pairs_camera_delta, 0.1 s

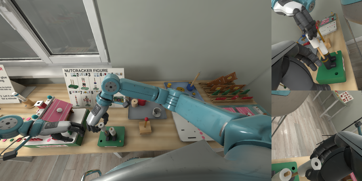R -164 166 432, -4 67 74, -70 51 -50, 20, tips 16 30 124, 23 65 125, 6 64 124. L -293 226 445, 33 71 62, -86 50 -11, 43, tips 15 -18 124, 24 -76 126, 7 -76 126. Base. Head -16 48. Camera 623, 0 -67 -74

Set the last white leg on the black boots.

R: position x=-1 y=+17 z=+19 rotation rx=-0.3 ry=+0.2 rz=-0.2 grip=-15 thumb thumb_x=+1 thumb_y=+13 thumb_z=-4 index index_x=-1 index_y=-6 index_z=-2 middle middle_x=+0 middle_y=-7 middle_z=-3 | L: position x=+0 y=+0 z=+0 grip=-1 thumb thumb_x=+0 thumb_y=+0 thumb_z=+0 index index_x=+0 index_y=+0 index_z=+0 | base forward=+0 left=+0 turn_left=+0.0
